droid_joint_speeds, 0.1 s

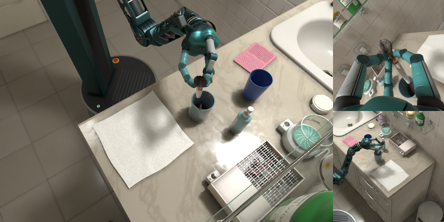R joints 35 33 107 -53 -33 -168, 489 -468 219, 20 -96 -20, -38 11 -92, 11, tips 0 -9 149, 19 11 154, -9 5 150. Torso joints 486. Camera 448 -810 670, -7 47 -88, 98 18 2

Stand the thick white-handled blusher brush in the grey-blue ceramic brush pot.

[-0.04, -0.05, 0.04, -0.07, -0.02, 0.04, 1.00, 0.000, -0.027, 0.010, 0.020, 0.010, 0.020, -0.025, 0.017, 0.020, 0.000]
